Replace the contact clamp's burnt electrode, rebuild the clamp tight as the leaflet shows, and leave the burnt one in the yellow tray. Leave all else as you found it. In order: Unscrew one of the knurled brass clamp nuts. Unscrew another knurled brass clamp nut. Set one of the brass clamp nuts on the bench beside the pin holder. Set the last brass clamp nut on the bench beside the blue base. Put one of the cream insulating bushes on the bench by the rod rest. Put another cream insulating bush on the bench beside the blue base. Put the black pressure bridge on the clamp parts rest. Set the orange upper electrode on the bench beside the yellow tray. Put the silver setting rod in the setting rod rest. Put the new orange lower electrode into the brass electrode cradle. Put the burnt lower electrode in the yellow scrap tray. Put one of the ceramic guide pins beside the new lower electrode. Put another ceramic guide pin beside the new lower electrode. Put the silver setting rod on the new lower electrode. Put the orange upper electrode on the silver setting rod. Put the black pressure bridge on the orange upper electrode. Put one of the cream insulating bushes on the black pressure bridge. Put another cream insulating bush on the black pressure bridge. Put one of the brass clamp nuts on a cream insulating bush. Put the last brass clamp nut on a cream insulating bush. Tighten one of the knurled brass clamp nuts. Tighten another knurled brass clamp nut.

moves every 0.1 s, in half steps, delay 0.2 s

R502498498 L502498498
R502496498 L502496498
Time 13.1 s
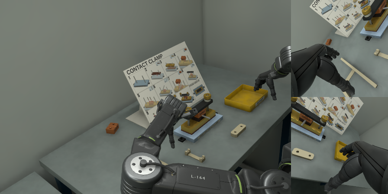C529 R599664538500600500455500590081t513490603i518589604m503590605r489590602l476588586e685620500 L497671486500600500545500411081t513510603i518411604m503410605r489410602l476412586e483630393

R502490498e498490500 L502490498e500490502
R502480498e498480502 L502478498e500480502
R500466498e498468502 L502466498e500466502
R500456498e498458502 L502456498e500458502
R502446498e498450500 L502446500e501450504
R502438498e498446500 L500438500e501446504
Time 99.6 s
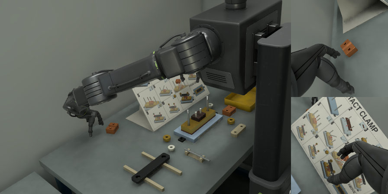C529 R531667591497600502408497540055t513505605i520573605m505573606r491534555l482533550e615591615 L421694547499600497467497406081t512509603i520414605m505411605r492466556l482467550e452611477

hold
hold
hold
hold
hold
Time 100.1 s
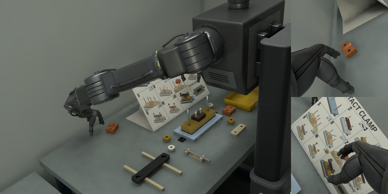C529 R531667592497600501408497540055t513505605i520573605m505573606r491534555l482533550e614591615 L422694547499600497467496406081t512509603i520413605m505411605r492466556l482467550e452611478

hold
hold
hold
hold
hold
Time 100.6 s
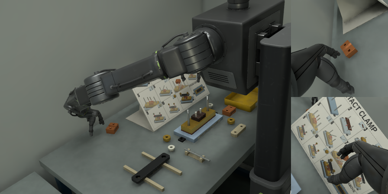C529 R532667591497600501408497540055t513505605i520573605m505573606r491534555l482533550e614591615 L422693547499600497467496406081t512509603i520413605m505411605r492466556l482467550e452611478

hold
hold
L520496515t500492501i500504500m500504500
L541494535i500505500m500505500
L564496556i500504500m500505500
L574502564i500499499m500505500
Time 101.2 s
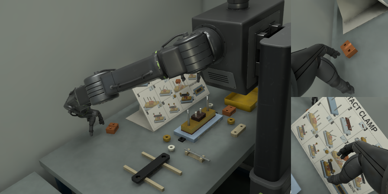C529 R532667591497600501408497540055t513505605i520573605m505573606r491534555l482533550e614591615 L423693549499600497467496406079t512506604i520416606m505413605r492466556l482467550e452611478

L566514555i501497498m500504500
L548522540i501497498
L527520520t500497501i500494498e512510527
Lt500500501i500497498
Li500499498
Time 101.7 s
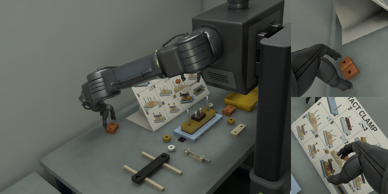C529 R532667592497600501408497540055t513505605i520573605m505573606r491534555l482533550e614591615 L436696560499600496467496406069t512501604i520421607m505420605r492466556l482467550e454612484

Lt500501500
hold
hold
L500512498500498500500t500497500i500503500m500505500
L500524498i500505500
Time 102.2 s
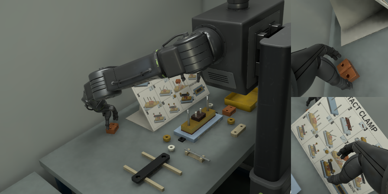C529 R532667591497600501408497540055t513505605i520573605m505573606r491534555l482533550e614591615 L437697561499600497467497406069t512501605i520420605m505420605r492466556l482467550e454612485

L500530498t500497500i500505500m500505500
L500524498t500497500i500505500m500505500
L502514498t500497500i500505500m500505500
Lt500497500i500505500m500505500
Lt500497500i500505500m500505500
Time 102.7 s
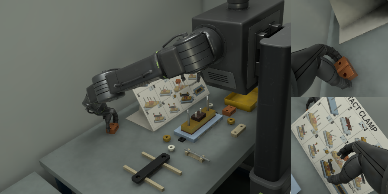C529 R532667591497600501408497540055t513505605i520573605m505573606r491534555l482533550e614591615 L437702561499600496468496405058t512497605i520426605m505426605r492466556l482467550e457616487

Lt500497500i500505500m500505500
Li501500500m501500500
Lt500497500i500502500m500502500
Lt501486499i500507499m500507498r500500498l500500498
Lt501476497i499513499m499512497
Lt502473496i499514499m499514497r500500497l501500498
L502494498t502472495i499516498m500515497l501500498
L501478496r500500498
L505460491500502500500r500500498l500500498
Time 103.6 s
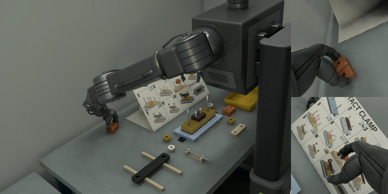C529 R532667591497600501408497540055t513505605i520573605m505573606r491534555l482533550e614591615 L437702561499600497468496405049t513493605i520432605m505432605r492466553l483467548e457616487

L513440476500510500500r500500498l500500498
L524432458500518500500
L537434434500528500500r500500498l500500498e466444430
L547442417500536500500e472450419
L553454406500542498500e480460418
